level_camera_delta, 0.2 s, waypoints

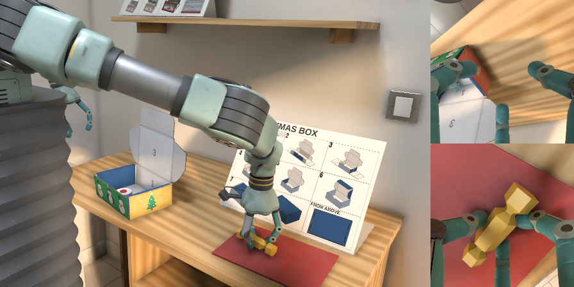R 122 517 815, 0 100 0, 64 0 77, 35, tips 0 -27 145, 21 13 145, -20 12 145. L -460 348 1184, 24 97 -3, -73 20 65, 66, tips 0 41 147, 36 -20 147, -35 -20 147. Base. Camera 540, 1 31 95, 100 -3 0

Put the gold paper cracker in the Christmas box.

R500478500500500500483t500506499i497496499m503498499 L500500500500500500501t500500500i500500500m500500500 B500500500
